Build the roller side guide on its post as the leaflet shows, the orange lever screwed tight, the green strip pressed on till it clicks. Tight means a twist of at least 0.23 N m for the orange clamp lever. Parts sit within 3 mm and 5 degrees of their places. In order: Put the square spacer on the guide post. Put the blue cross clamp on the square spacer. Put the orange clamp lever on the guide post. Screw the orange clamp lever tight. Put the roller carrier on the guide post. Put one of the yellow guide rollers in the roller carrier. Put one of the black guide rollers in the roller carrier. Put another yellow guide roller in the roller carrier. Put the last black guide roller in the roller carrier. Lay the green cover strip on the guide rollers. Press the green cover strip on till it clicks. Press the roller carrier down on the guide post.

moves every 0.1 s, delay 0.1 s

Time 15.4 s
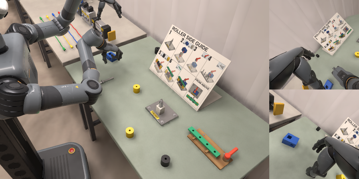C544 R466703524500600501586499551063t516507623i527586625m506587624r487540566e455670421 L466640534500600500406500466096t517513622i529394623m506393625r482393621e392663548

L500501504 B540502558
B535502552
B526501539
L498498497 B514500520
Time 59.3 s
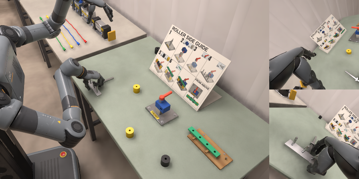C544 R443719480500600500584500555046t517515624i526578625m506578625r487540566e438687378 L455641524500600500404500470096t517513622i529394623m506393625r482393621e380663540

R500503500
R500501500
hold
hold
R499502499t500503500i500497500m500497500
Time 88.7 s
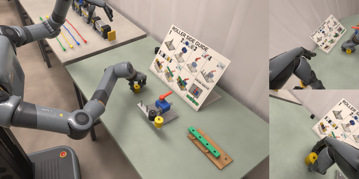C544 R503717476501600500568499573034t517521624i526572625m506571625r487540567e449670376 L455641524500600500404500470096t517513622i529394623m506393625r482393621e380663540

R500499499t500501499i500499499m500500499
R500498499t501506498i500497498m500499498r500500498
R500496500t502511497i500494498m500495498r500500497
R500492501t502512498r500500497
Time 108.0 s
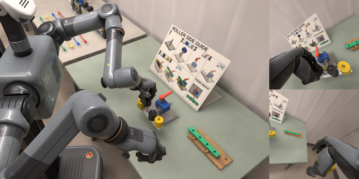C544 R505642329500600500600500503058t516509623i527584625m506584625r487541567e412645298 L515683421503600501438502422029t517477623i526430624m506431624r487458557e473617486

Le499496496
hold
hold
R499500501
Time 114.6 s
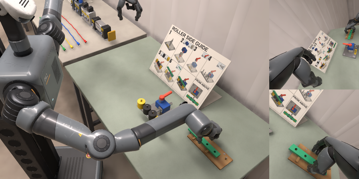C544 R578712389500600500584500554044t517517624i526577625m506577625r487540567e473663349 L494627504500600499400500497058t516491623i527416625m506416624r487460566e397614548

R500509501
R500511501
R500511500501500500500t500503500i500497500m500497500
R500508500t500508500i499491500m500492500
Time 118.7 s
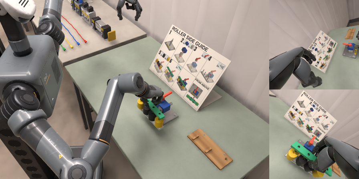C544 R518686417502600501584498555018t517529623i525563625m506563624r486543556e458668326 L494627504500600499400500497058t516491623i527416625m506416624r487460566e397614548

R500504500
R500502500501499500500
hold
R500500500500500500500
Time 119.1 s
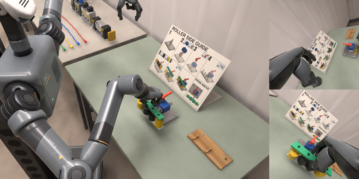C544 R518688417502600501583497555018t517529623i525563625m506563624r486543556e457669326 L494627504500600499400500497058t516491623i527416625m506416624r487460566e397614548

hold
hold
R500500499500499500500
R499500499500498500500t502522493
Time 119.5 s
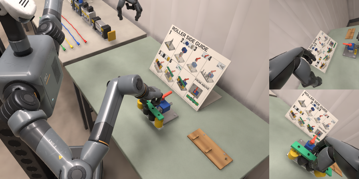C544 R518688417502600501583498555018t517529623i525563625m506563624r486543556e457669326 L494627504500600499400500497058t516491623i527416625m506416624r487460566e397614548

R499501498500498501500
R500502498500498501500
R500504498500498500500
R500506500
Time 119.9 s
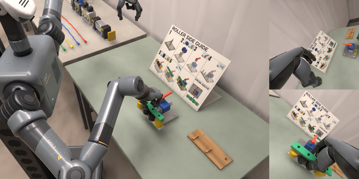C544 R518689416501600501581498558018t517529623i525563625m506563624r486543556e456669325 L494627504500600499400500497058t516491623i527416625m506416624r487460566e397614548

R500507500
R500506500
hold
hold
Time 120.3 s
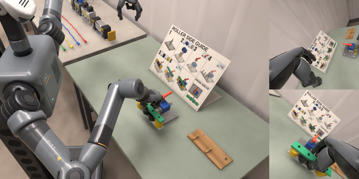C544 R518691416501600501581498559018t517529623i525563625m506563624r486543556e455670325 L494627504500600499400500497058t516491623i527416625m506416624r487460566e397614548

R499500500
hold
hold
R498500501500501500500
R497500502
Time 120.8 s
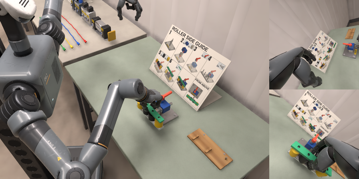C544 R518692416501600501581498558018t517529623i525563625m506563624r486543556e455670325 L494627504500600499400500497058t516491623i527416625m506416624r487460566e397614548

R498500502
Rt501517495i499491498m500492497
Rt500506499i500497499m500497499
R499501501t500499500i500501500m500501500
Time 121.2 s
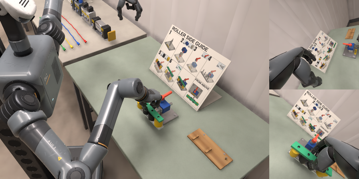C544 R517692417502600501582498558018t517529623i525564625m506563624r486543556e455670325 L494627504500600499400500497058t516491623i527416625m506416624r487460566e397614548

Rt500499500m500501500
R499499500t500498500i500502500m500502500
R500493498t500498500i500502500m500502500e502493498
R501487497t500504499i500497499m500498499r500497510
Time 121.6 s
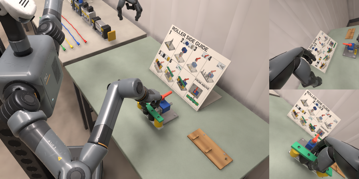C544 R517692417501600501582498558023t517526623i525566625m506566625r486543556e455670325 L494627504500600499400500497058t516491623i527416625m506416624r487460566e397614548

R501489498t501514497i499492498m500493498r500497508
R500495499t502522494i499488497m500489496r500499503
Rt500498501i500500501m500500501r500500503
Rt499495503i500500502m500499502
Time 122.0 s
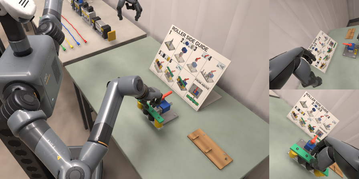C544 R517688416501600501582498558004t518538621i525559623m506560623r487540563e456668324 L494627504500600499400500497058t516491623i527416625m506416624r487460566e397614548

R500502500t499494503i500500501m500499502
R501505500t500501501i500495500m500496500
R501507500t500504500i499495500m500495500
R500507500t500504500i500496500m500495500
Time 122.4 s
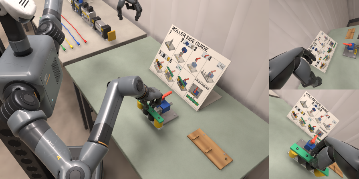C544 R518689416501600501582498558007t517534623i524558624m506558624r487540566e456668324 L494627504500600499400500497058t516491623i527416625m506416624r487460566e397614548

R499506499t500504500i500495500m500495500
R499508499t500504500
Rt500505500m500498500
Rt500506498i500495498m500497499
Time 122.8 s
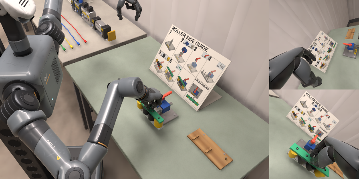C544 R518689416502600502582497558000t517538624i524555626m506552624r487540566e456669324 L494627504500600499400500497058t516491623i527416625m506416624r487460566e397614548

Rt501515495i499489496m500493497r500500498
Rt503523490i499486494m500490494r500500497
R501505500t503523490m500491495
R502491500t503515493i500494497m500497497r500500499
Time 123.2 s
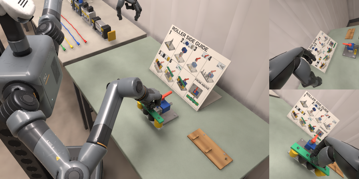C544 R517690416502600502582498558000t516541623i524550624m506548623r487540565e455669324 L493627504500600499400500497058t516491623i527416625m506416624r487460566e397614548

R501475500t502505498i500500499m500502500r500500502
R494463500t501491501i501512502m500512502r500500503
R485460500t500495502i500505501m500507502
R475461500t500490501i501508500m500510501
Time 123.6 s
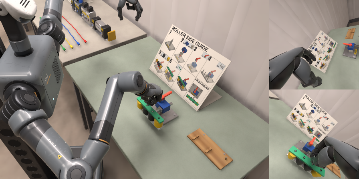C544 R517681416501600501582498558000t517541622i524554624m506552623r487540565e458665325 L495627504500600499400500497058t516491623i527416625m506416624r487460566e397614548

R470465501t500489500i501509499m500511500
R480479501t500485500i501515500m500515500
R493493500t500483500i502517500m500517500
Rt500482500i502518500m500517500
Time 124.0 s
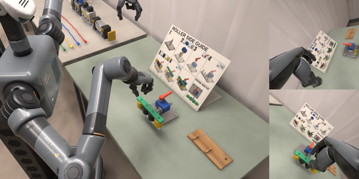C544 R506667416502600501582498558023t517527624i525567625m506567624r487540566e459660324 L494627504500600499400500497058t516491623i527416625m506416624r487460566e397614548

Rt500481500i502517500m500517500
Rt500487500m500512500
hold
hold
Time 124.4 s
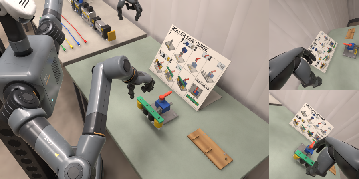C544 R506667416501600501582498558066t517506624i527588625m506588625r487540566e459660324 L494627504500600499400500497058t516491623i527416625m506416624r487460566e397614548

R505510500504501494500
R509520500508502488500
R510524498509502486500
R510523497510501485500
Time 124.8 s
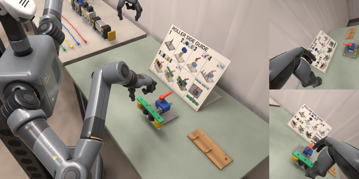C544 R509671416510599507582488556070t517503624i527589625m506590624r487540566e455664321 L494627504500600499400500497058t516491623i527416625m506416624r487460566e397614548

R510524497510501485500
R510525497510501486500
R509526499509501486500
R508527500508501488500
